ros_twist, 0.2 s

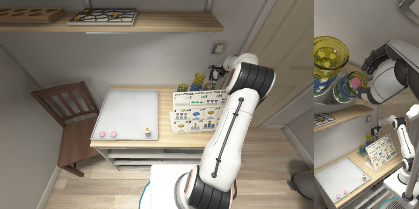R 795 -284 175, 1 0 -100, 98 -18 1, 46, tips 22 32 177, 33 100 178, 9 100 178, -14 57 94, -30 55 85. Base. Head 0 50. Camera 19 155 828, 64 0 -77, 0 -100 0

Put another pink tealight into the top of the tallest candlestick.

twist: {linear: {x: -0.029, y: 0.007, z: 0.040}, angular: {x: 0.00, y: 0.00, z: 0.00}}
gripper: {position: 0.051}
thumb: {thumb_x: -0.001, thumb_y: -0.007, thumb_z: 0.000}
index: {index_x: 0.000, index_y: 0.015, index_z: 0.000}
middle: {middle_x: 0.000, middle_y: 0.015, middle_z: 0.000}
ring: {ring_x: 0.000, ring_y: 0.000, ring_z: 0.000}
little: {little_x: 0.000, little_y: 0.000, little_z: 0.000}
cmd_vel: {linear: {x: 0.000, y: 0.000}, angular: {z: 0.00}}
head: {pan: 0.00, tilt: 0.00}
